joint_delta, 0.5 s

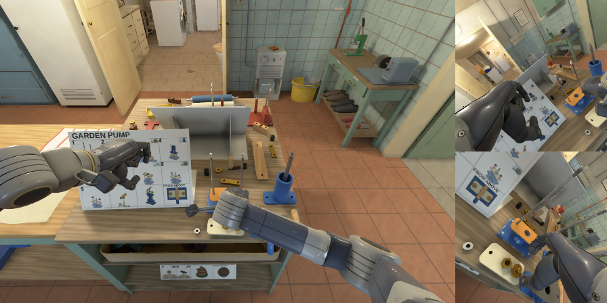R joints 16 44 -81 92 7 -89 63, 483 -16 101, 1 -13 -99, 100 1 0, 53, tips 15 12 125, 24 80 125, 6 80 125, -10 40 66, -22 39 60. L joints 82 99 -88 126 68 -37 44, 458 208 330, 25 -18 -95, -92 26 -30, 20, tips 17 -23 106, 17 -72 108, 6 -43 74, -10 -40 66, -21 -39 60. Torso joints 670. Base. Head 0 43. Camera 116 2 717, 73 0 -68, 0 -100 0

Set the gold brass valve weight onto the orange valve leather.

R526482477519481490499487t500510500i500492500m500493500r500500500l500500500 L500500500500500500500501t500501500i500500500m500500500r500500500l500500500 B500500500
